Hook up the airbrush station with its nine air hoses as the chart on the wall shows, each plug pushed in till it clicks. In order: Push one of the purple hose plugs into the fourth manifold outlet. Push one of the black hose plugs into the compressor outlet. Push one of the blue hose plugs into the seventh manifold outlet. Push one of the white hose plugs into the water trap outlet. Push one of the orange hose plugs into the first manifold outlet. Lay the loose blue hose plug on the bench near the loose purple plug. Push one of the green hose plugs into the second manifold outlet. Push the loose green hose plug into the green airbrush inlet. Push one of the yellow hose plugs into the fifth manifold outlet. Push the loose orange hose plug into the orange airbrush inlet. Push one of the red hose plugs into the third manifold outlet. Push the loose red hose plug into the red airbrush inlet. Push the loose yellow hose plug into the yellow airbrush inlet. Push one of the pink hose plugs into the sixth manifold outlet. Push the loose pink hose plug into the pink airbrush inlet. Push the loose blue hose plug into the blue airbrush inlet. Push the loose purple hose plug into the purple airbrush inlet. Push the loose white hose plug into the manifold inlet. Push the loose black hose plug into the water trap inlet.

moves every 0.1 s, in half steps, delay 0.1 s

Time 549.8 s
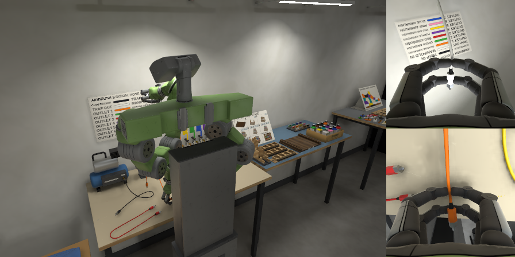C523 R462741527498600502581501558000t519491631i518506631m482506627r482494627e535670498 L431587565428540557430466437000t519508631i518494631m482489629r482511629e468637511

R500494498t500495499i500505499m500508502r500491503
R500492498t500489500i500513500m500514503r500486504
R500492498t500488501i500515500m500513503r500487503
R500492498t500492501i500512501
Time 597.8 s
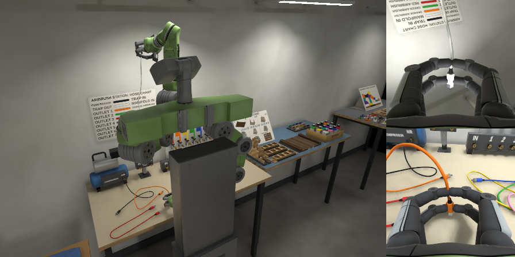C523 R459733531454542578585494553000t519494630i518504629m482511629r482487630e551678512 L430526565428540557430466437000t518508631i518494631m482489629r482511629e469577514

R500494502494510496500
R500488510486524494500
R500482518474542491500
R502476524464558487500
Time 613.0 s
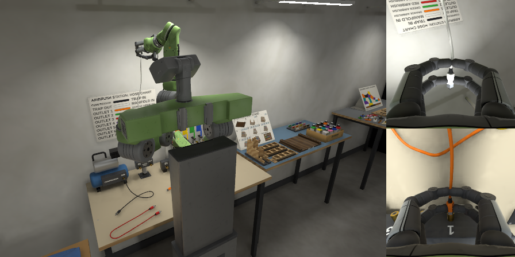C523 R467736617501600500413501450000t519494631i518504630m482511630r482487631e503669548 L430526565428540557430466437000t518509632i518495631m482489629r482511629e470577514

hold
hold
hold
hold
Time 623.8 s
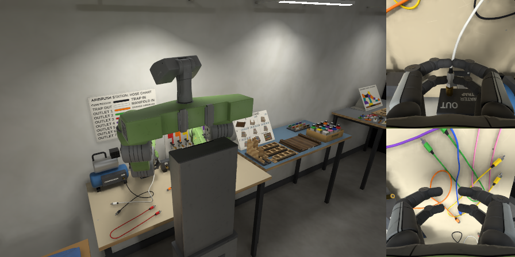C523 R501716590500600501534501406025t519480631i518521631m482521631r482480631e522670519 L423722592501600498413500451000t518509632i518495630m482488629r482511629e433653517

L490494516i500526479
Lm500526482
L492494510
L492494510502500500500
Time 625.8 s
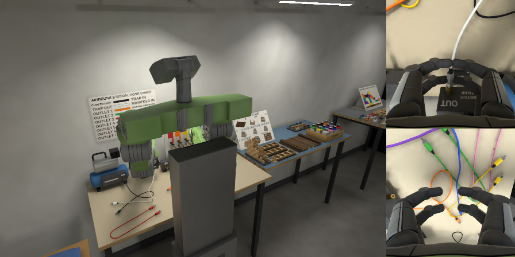C523 R501716591500600501534501406025t519480631i518521631m482521631r482480631e523670518 L423722593501600498413500451000t518509632i518495630m482488630r482511630e433653516

R468506475500494500500 Lt501485487i500520484m500521486r500480486
R445512459500490500500 Lt501498494i500503495m500507495r500494495
R423518444500486500500 Lt500509498i500488500m500494500r500507500
R413520436502484502500 Lt500512499i500484501m500491501r500510501
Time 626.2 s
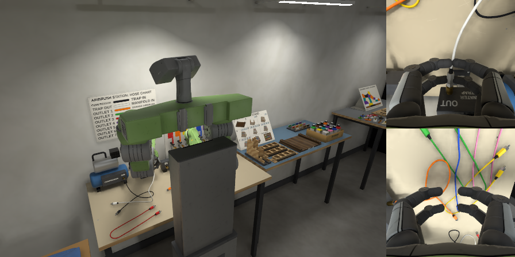C523 R492719585500600501539501408025t519480631i518521631m482521631r482480631e522671516 L423722593501600499413500451000t518510631i518495629m482488630r482512630e433653516

R415522434500484502500 L500498494t500512501i500482502m500490501r500510501
R429532441500486502500 L500494496t500506501i500491502m500493501
R447544455500488502500 L500490496t500501500m500498500r500502500
R469554473 L506478490i500501500
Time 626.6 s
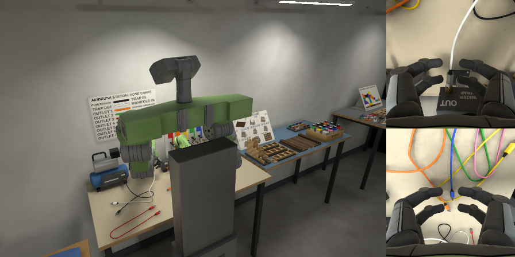C523 R474727572500600502550501413025t519480631i518521631m482521631r482480631e520676511 L423721592501600499413500451027t518522631i518478631m482478631r482522631e433654515

R488556488 L512464478r500499500
R498546494 L519458458500496500500m500501500
R502528496 L519460438500490500500
R502512496 L502470420498482500500
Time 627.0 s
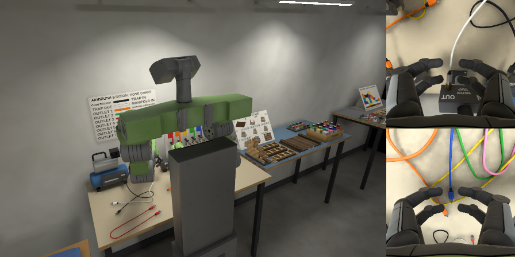C523 R472736571500600501551501414025t519480631i518521631m482521631r482480631e520679510 L426714586501600500414500449026t518521631i518479631m482479630r482521631e435655510

L478478408498474500500
L450484403498470498500
L428486403498468498500
L418488402496468500500
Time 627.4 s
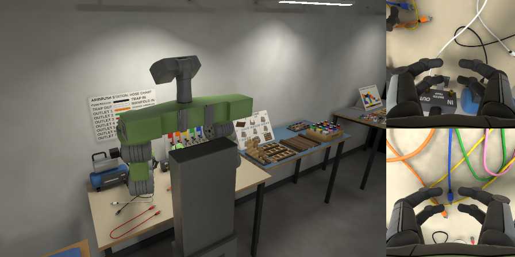C523 R472737570499600501550502414025t519480631i518521631m482521631r482480631e521679510 L419709567501600501425501433026t518521631i518479631m482479630r482521631e435659493

L416490402496466500500
L416490404498466500500
L416490404498468500500e489504448
L416490406498468500500e489506456
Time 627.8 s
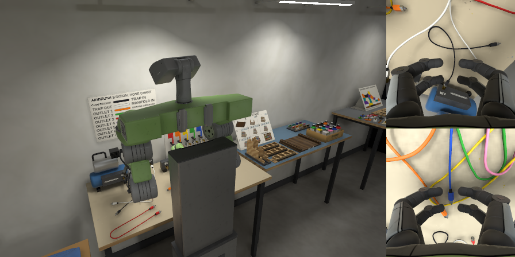C523 R472737570499600501550501414025t519480631i518521631m482521631r482480631e521679510 L401707547501600501444501417026t518521631i518479631m482479630r482521631e431660478

L412490406498468502500
L412490408498468502500
L412492406498466500500
L414492404498466500500
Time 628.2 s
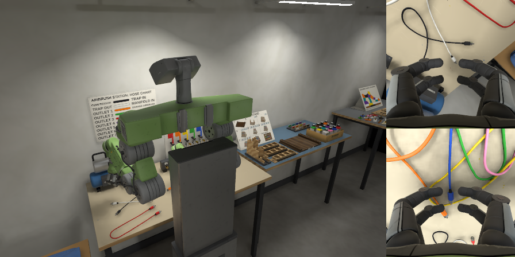C523 R472737570499600501550502414025t519480631i518521631m482521631r482480631e521680510 L379705525502600501468501405026t518521631i518479631m482479630r482521631e429660468

L416492400498468502500
L422490398498468502500
L428492395498466502500
L434492391498466502500e482502482
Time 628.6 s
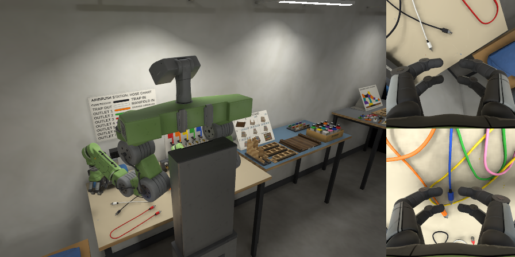C523 R472737570499600501550502414025t519480631i518521631m482521631r482480631e521680510 L364703506502600501489501401026t518521631i518479631m482479630r482521631e426659464

L442492389498468500500e482502482
L450492385498468500500e484498480
L460492381498468502500e490496476
L476492378498468502500e499504474
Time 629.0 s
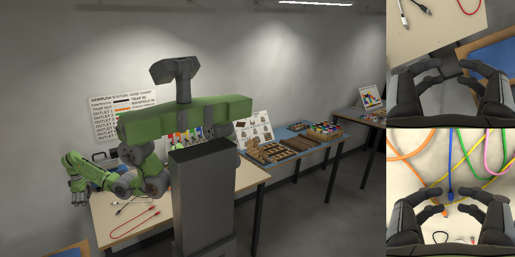C523 R472737570499600501550502414025t519480631i518521631m482521631r482480631e521680510 L352702482502600501513501401026t518521631i518479631m482479630r482521631e423659459

Re500500500 L494492376498466502500e505514474
L514492376498466502500
L532490381498468500500
L550490393498470500500
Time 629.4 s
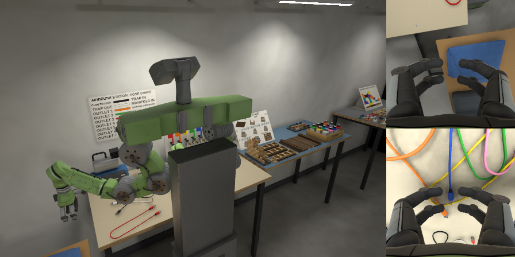C523 R472737570499600501550502414025t519480631i518521631m482521631r482480631e521680510 L351700456501600502537501407026t518521631i518479631m482479630r482521631e424660454

L560490407498470500500
L551494433498478500500
L537496457498486498500
L518498478498492498500
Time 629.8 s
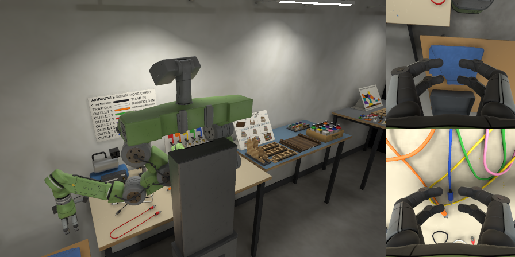C523 R472737570499600501550502414025t519480631i518521631m482521631r482480631e520680510 L362699439500600502553501415026t518521631i518479631m482479630r482521631e434659451

L506500492
hold
hold
hold
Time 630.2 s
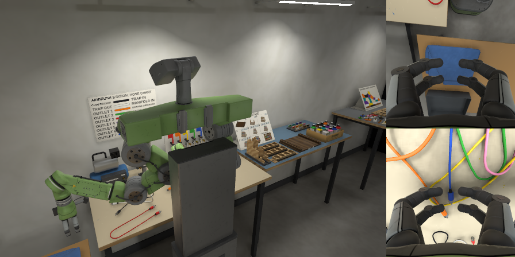C523 R472737570499600501550502414025t519480631i518521631m482521631r482480631e520680510 L363699437501600501555500416026t518521631i518479631m482479630r482521631e435659451

hold
R504500500 L504498500
R504500502 L506498502
hold
hold
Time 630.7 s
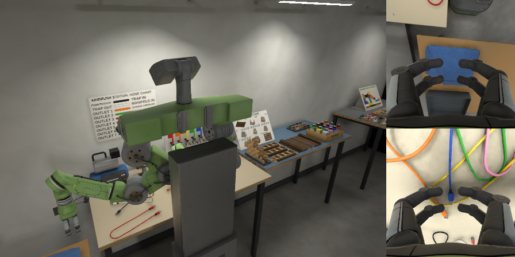C523 R472737571499600501550502414025t519480631i518521631m482521631r482480631e521680510 L363699438501600501555500416026t518521631i518479631m482479630r482521631e436659451

R502508498500496500500e500488500
R500520496500494500500e500494498 Le500494500
R500532494500494500500
R500538494500494500500
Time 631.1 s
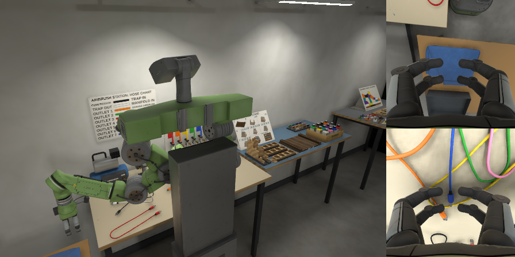C523 R472740570499600501553501415025t519480631i518521631m482521631r482480631e520678510 L363699438501600501555500417026t518521631i518479631m482479630r482521631e436658451

R500536498
R502530500t500502500i500497500m500497500r500503500
R502520498t500504500i500495500m500495500r500505500
R502510498i500495500m500495500r500505500
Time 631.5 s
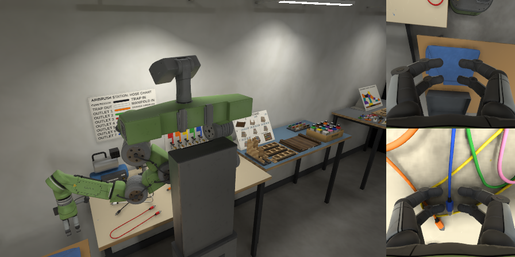C523 R472748570500600501555501416023t519480631i518519631m482520631r482481631e520681510 L363699438501600501555500416026t518521631i518479631m482479630r482521631e436658452

R502504498t500504500i500495500m500495500r500505500
Ri500495500m500495500r500505500
Rt500503500i500495500m500495500r500505500
Rt500504500i500495500m500500499r500500499
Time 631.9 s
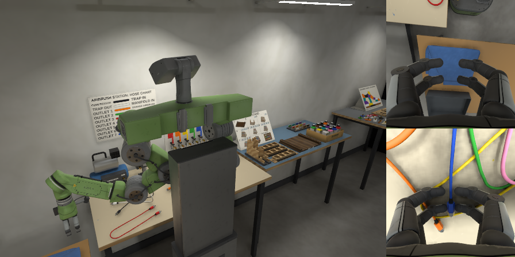C523 R472748570499600501555502416013t519484631i518513631m482515631r482486631e521681510 L363699438501600501555500416026t518521631i518479631m482479630r482521631e436658452

Rt500504500i500495500m500501500r500499500
Rt500504500i500495500
Rt500504500i500495500
Rt500504500i500495500
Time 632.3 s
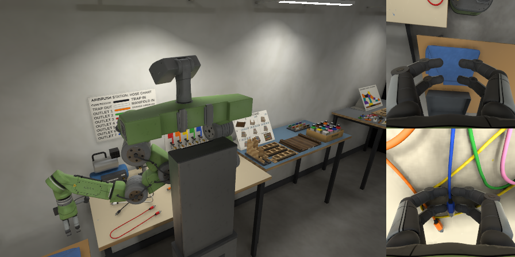C523 R472748570499600501555501416004t519489631i518508631m482515631r482485631e521681510 L363699438501600501555500416026t518521631i518479631m482479630r482521631e436658452

Rt500504500i500495500
Rt500504500i500494500
R502502498t500502498i500495497m500495498r500505498
R502498498t500510493i500484489m500484491r500516491
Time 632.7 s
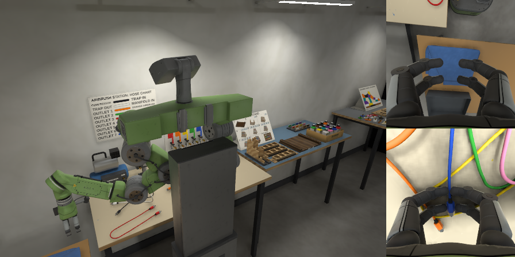C523 R472748570499600501555502416001t519490632i518507632m482515631r482485631e521681510 L363699438501600501555500416026t518521631i518479631m482479630r482521631e436658452

R502494500t500516487i500476480m500475483r500525483
R502486500t499518486i500474478m500475482r500526481
R502478500r500525482
R502474500t499515489i500476481m500476483
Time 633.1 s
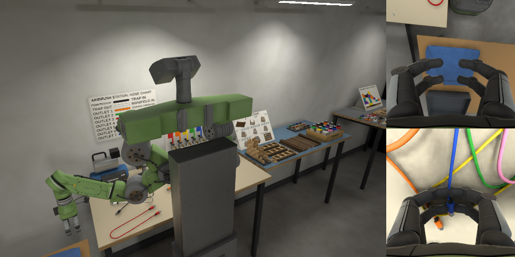C523 R472746570499600501555501416000t518494629i518504629m482512629r482488629e521681510 L363699438501600501555500416026t518521631i518479631m482479630r482521631e436658452

R502474498
R500476498t501514490
R500484500m500475483
Rt501515489
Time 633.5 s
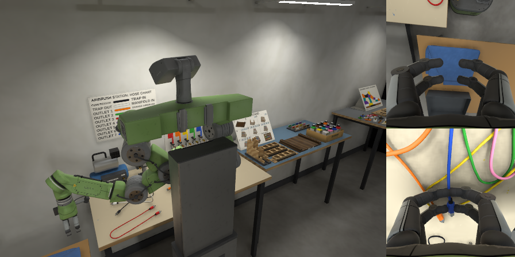C523 R472741570499600501555501416000t518494629i518503629m482512629r482489629e521679510 L363699438501600501555500416026t518521631i518479631m482479630r482521631e436658452

hold
Rr500525483
Rm500475482
hold
hold
R500498500
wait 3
R506484504500508500500
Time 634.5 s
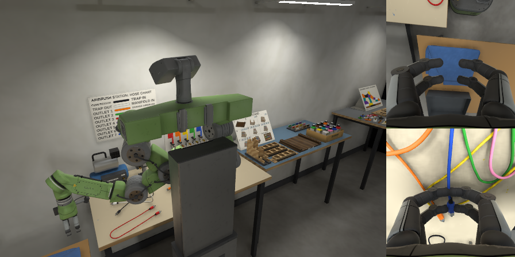C523 R472741570499600501555501416000t519494629i518503629m482512629r482489629e521679510 L363699438501600501555500416026t518521631i518479631m482479630r482521631e436658452

R512464508500520500500
R520438514500536500500
R528420521500548500500
R543422531500556498500
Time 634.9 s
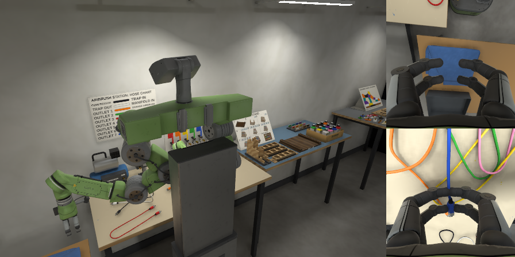C523 R475731572499600501537502407000t519494629i518503629m482512629r482489629e521678510 L363699438501600501555500416026t518521631i518479631m482479630r482521631e436658452

R559436539498560498500
R577456546498562500500
R593472550500562500500
R601480548500560498500
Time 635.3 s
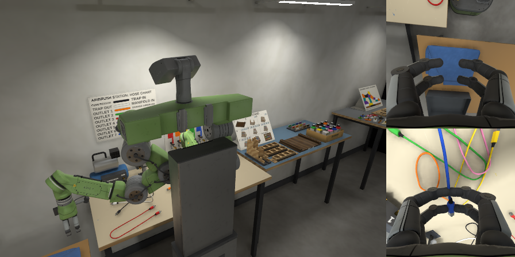C523 R488719581499600501494501400000t519494629i518503629m482512629r482489629e521674513 L363699438501600501555500416026t518521631i518479631m482479630r482521631e436658451

R605482542498560498500
R609484534498560498500
R612484526500560498500
R612484520500562498500
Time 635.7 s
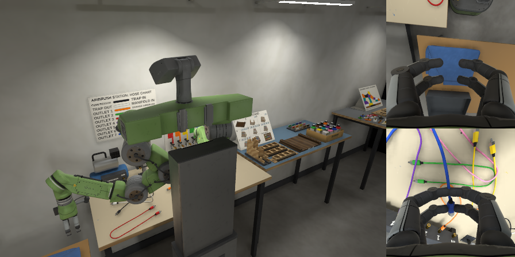C523 R511715590500600501451500413000t519494629i518503629m482512629r482489629e524673517 L363699438501600501555500416026t518521631i518479631m482479630r482521631e436658451

R610482512500562498500
R606482498500560498500
R600484484500560498500e516488490
R592490478500560498500e514490488
